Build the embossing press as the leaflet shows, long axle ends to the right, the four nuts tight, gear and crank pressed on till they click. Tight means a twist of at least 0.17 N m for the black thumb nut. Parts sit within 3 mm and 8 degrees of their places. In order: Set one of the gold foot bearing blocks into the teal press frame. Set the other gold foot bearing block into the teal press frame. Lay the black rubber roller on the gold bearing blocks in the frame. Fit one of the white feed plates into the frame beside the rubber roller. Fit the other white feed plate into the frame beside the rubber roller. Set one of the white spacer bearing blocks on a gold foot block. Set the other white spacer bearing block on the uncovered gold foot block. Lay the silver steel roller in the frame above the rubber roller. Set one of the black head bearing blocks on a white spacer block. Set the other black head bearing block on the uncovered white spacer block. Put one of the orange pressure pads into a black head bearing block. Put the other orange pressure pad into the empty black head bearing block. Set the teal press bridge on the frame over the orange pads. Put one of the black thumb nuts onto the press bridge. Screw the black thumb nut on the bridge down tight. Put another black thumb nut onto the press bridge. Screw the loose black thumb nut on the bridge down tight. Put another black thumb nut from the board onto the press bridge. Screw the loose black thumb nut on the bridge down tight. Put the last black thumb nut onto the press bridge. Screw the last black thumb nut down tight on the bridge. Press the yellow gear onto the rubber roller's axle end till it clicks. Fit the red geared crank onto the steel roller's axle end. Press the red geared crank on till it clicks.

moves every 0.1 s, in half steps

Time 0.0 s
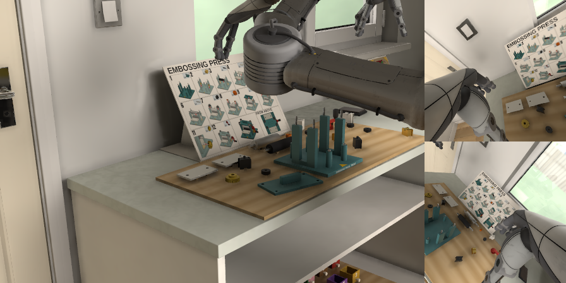C517 R615545647500600499412500548104t509490633i525612635m507613635r489613631e707550634 L517548583500600501588501453104t509510633i525388635m506387635r489387631e524539493

R501498497 L501498497
B501496495
B503485481
B506471464
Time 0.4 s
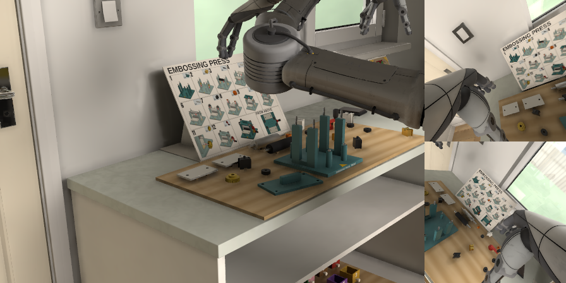C517 R622544651500600500414500551104t509490633i525612635m507613635r489613631e711550635 L521548591500600502586501449104t509510633i525388635m506387635r489387631e525538499

B508460449
B509453441
B509452439
B508456444
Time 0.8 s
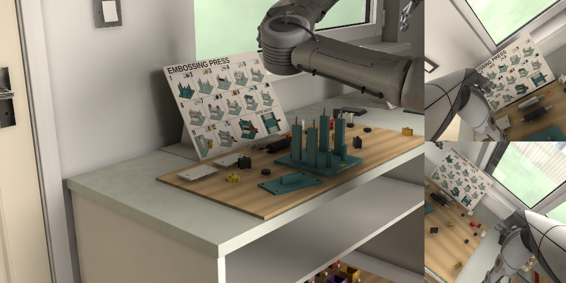C517 R660546675500600499424501566104t509490633i525612635m507613635r489613631e742550642 L551549634500600501576501435104t509510633i525388635m506387635r489387631e536538539

B507464454
B505477470
B502491487
hold
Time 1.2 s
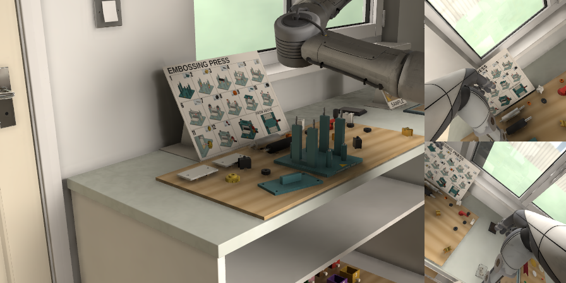C517 R676545682499600499429500571104t509490633i525612635m507613635r489613631e760550643 L564548649500600501571501429104t509510633i525388635m506387635r489387631e544539560

hold
hold
hold
hold
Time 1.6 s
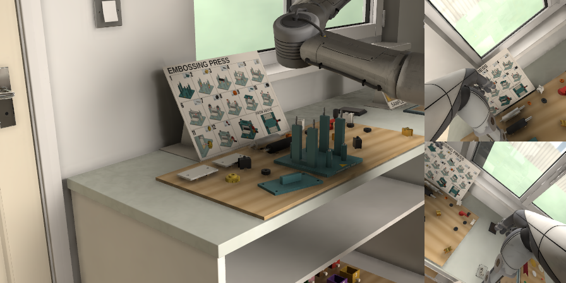C517 R676545682500600499430500571104t509490633i525612635m507613635r489613631e760550643 L564548649500600501571501429104t509510633i525388635m506387635r489387631e545538560

hold
hold
hold
hold
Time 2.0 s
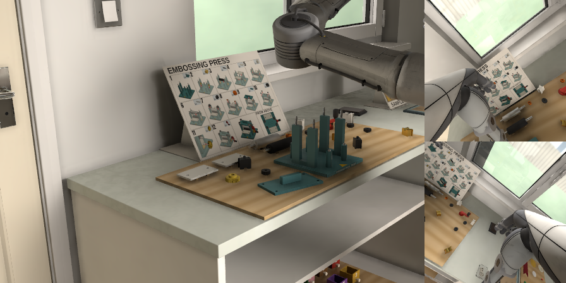C517 R676545681500600499429500571104t509490633i525612635m507613635r489613631e760550643 L563548648500600501571501429104t509510633i525388635m506387635r489387631e544538560

R493520495500490500500t500502501i500498501m500498500r500498500 L491506477500508500500e476494475
R483544494500480500500t501505501i500495501m500494500r500495500 L477516453500516500500e449482440
R473564493500474500500t501508500i500492500m500491500r500491500 L462524432500522500500e433492417
R469578495500468500500t502510500i500492499m500490500r500490500 L459530418502528499500e429520410
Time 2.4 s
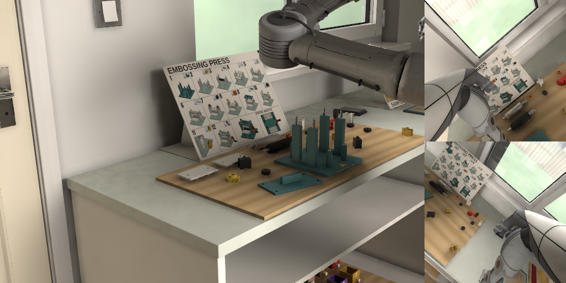C517 R672554681500600499421501561095t510495634i525606637m506607635r489608631e760556643 L559552640499600502563502422104t509510633i525388635m506387635r489387631e535537548

R468580498501466502500t502510500m500489500r500489500 L457534411499532498500e432540408
R466580497501466502500t502510500i500494499m500489500r500489500 L454536409499532498500e439542399
R467580496501466502500t502511500i500493500m500489500r500489500 L453536407499532498500e447544397
R467578496500466500500t502511500i500490500m500489500r500489500 L453534407499532498500e455546395
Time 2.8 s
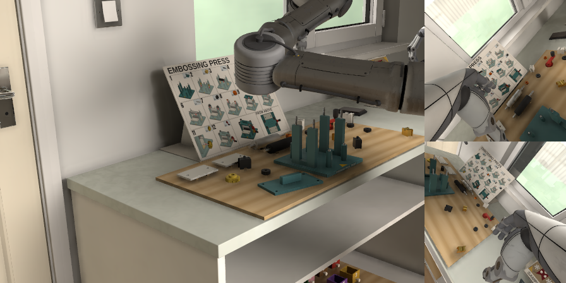C517 R664575680500600499406501535068t512510634i525596635m506592635r489592631e759566644 L548561619500600502540502408104t509510633i525388635m506387635r489387631e521545526

R469578495500466500500t502511500i500489500m500489500r500489500 L450532406499532498500e464554398
R470578492501466502500t502510500i500489500m500489500r500489500 L447532406497532499500
R468580493501466502500t501509500i500489500m500489500r500489500 L447532408497532499500
R466584494501466502500t501509500i500489500m500495500r500495500 L448530407499532498500
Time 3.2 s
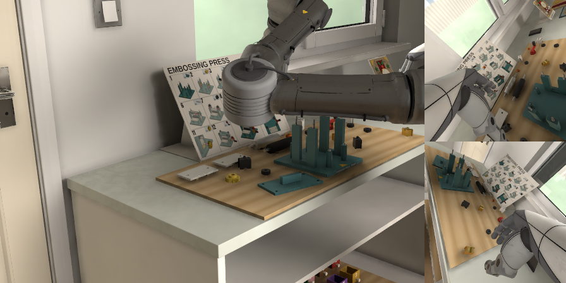C517 R658590680500600499401501513045t514521634i525583635m506580635r489580631e757575645 L538567603500600502520502402104t509510633i525388635m506387635r489387631e514555502

R468582493501464502500t500502500i500495500m500495500r500495500e469556511 L445530407499532498500
R472578491500466500500t500502500i500496500 L445528407499532498500
R473574493500468500500i500499500m500499500 L448532407499532498500
R474568495501472502500t501510498i500494499m500498499 L452538410499532498500
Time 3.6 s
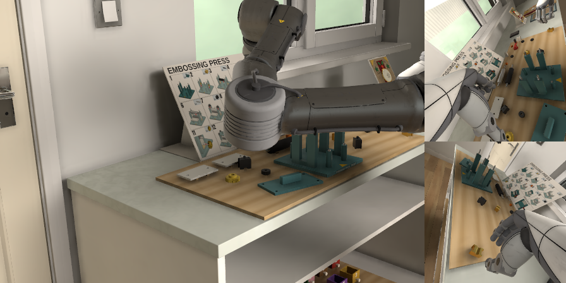C517 R650610678500600499401500484035t514525634i525576635m506575635r489575631e750585648 L525575581501600502492502400104t509510633i525388635m506387635r489387631e515559478

R480550493501478502500t500501500i500498500m500499500 L459536418497528499500
R488532495500486500500t500503500i500498500m500498500 L465528428498524501500
R495514496500492500500t500508498i500496499m500497499 L473518446500520500500
R499502498t500499500i500501500m500501500 L480512465499512498500
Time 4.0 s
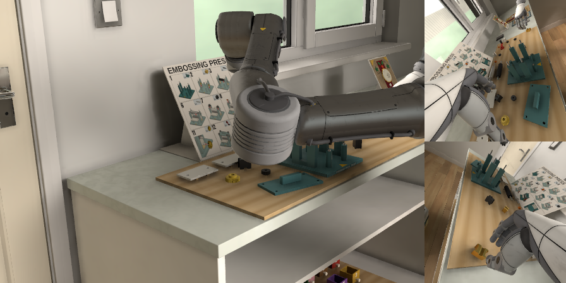C517 R648617677500600499403500474024t516532633i525572634m506572635r489575631e746590649 L518581568501600502476502403104t509510633i525388635m506387635r489387631e518560462

Rt499497501 L490506483497506499500
Ri500503501
hold
L501498497
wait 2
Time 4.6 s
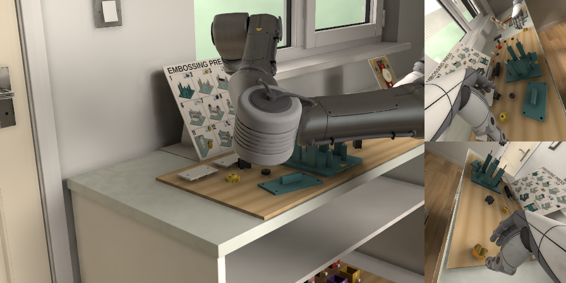C517 R648617678500600499403500474032t515527634i525575635m506575635r489575631e746590649 L517581567501600500474501403104t509510633i525388635m506387635r489387631e518560461

hold
R503496498 L501498497
hold
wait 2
R503510489
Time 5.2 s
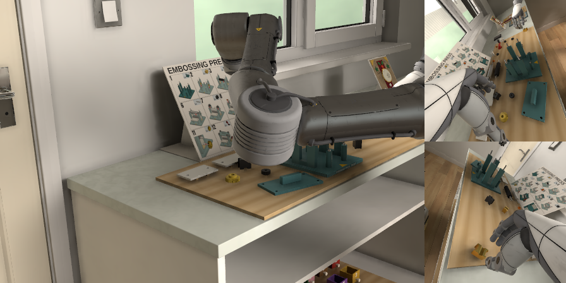C517 R648616678500600499403500474032t515527634i525575635m506575635r489575631e747590648 L517581566501600500474501403104t509510633i525388635m506387635r489387631e518560461

R505520481
R505524481
R506524487502500499500
R505522493
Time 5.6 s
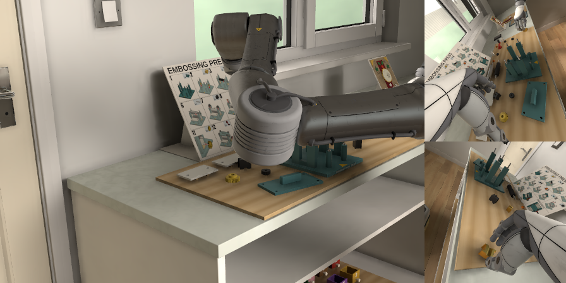C517 R649622674500600500403500475032t515527634i525575635m506575635r489575631e749592646 L517581566501600500474501403104t509510633i525388635m506387635r489387631e518560461

R502518496 L502498499
R501510497
hold
hold
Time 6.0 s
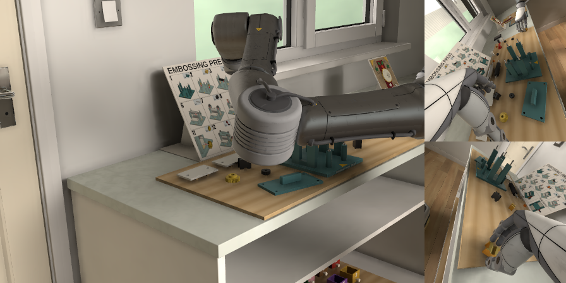C517 R649624674500600500403500475032t515527634i525575635m506575635r489575631e749594645 L517581567501600500474501403104t509510633i525388635m506387635r489387631e518560461

R502498499t500503500i500499500m500499500r500498500 L501498497
Rt501506500i500495500m500495500r500495500
Rt502509500i500492500m500492500r500491500
Rt501505500i500490500m500490500r500490500
Rt501504500i500495500m500495500r500495500
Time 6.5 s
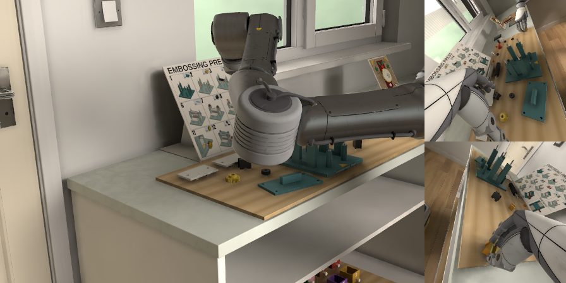C517 R649624674501600500403500475017t516534634i525568636m506568635r489567631e749594645 L517581566501600500474501403104t509510633i525388635m506387635r489387631e518560461

Rt500500499i500499500m501500500r500496500
Rt501507498i500499499m500500499r500497500
Rt501512496i499495498m500498499
Rt501515496i499493498m499496499
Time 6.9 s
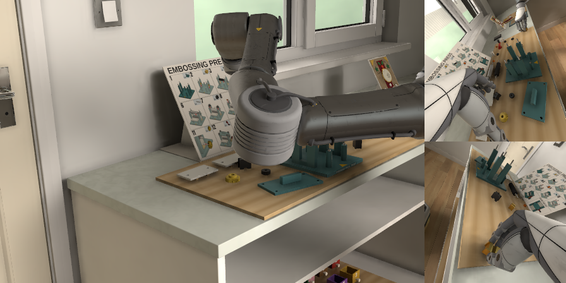C517 R649624674501600500403501475016t516535634i525567635m507567635r489562631e749594645 L517581566501600500474501403104t509510633i525388635m506387635r489387631e518560461

Rt501513496m500496498
Rt501512497i499492498m500495498
Rt501512497i499491497
Rt501512496
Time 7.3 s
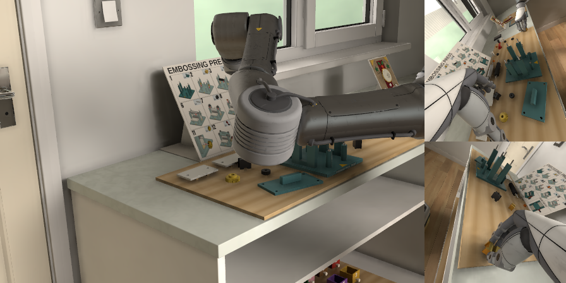C517 R649624674501600500403500475015t516536634i525567636m507567635r489562631e749594645 L517581566501600500474501403104t509510633i525388635m506387635r489387631e518560461

R501494497t501512496i499492497
R498478497t501513496
R492456493500498500500t501513496
R479434484501494497500t501513496
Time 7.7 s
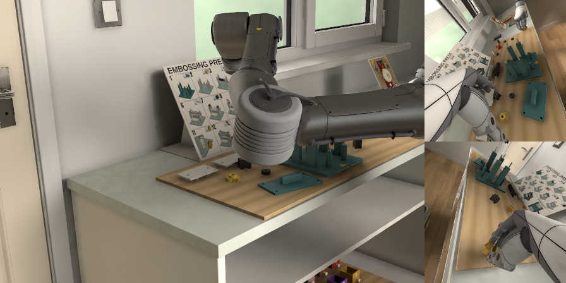C517 R648620674501600500403501474015t516536634i525566635m507567635r489562631e748591647 L517581566501600500474501403104t509510633i525388635m506387635r489387631e518560461

R464418475501490495500t501513496
R450412467501488495500t501513496
R443410462501488495500t501513496
R439414455503486494500t501512496
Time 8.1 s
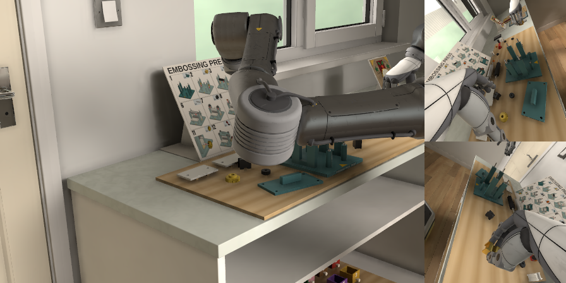C517 R638602667505600502406505466015t516536634i525566635m507567635r489562631e737582656 L517581566501600500474501403104t509510633i525388635m506387635r489387631e518560461

R436422447503486494500t501512496
R430436444501484495500t501512496e399482541
R424450445501484495500t501512496e388490535
R420464442503484494500t501512496
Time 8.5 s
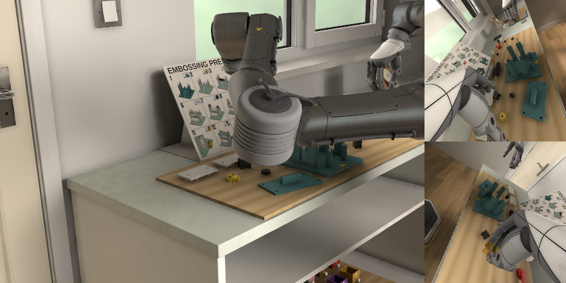C517 R623588656510599505411512456015t516536634i525566635m507567635r489562631e716577665 L517581566501600500474501403104t509510633i525388635m506387635r489387631e518560461

R418474439505482493500t501512496
R413486435503482494500t501512497i499493498
R410496432504484495500t501512497
R410500432504484495500t501512497
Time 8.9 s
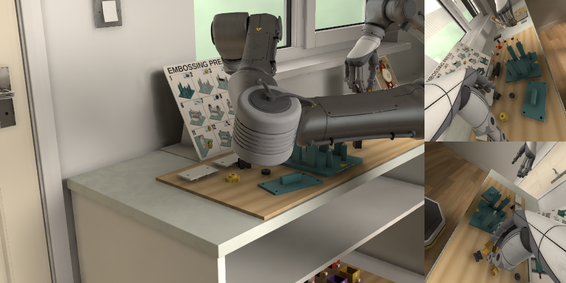C517 R604585642516598510419519445015t516536634i525566635m507567635r489562631e689574668 L517581566501600500474501403104t509510633i525388635m506387635r489387631e518560461

R412498433504484495500t501512496
R412498433506484494500t501512496
R414500432505484497500t501512496
R429510446503486498500t501512497
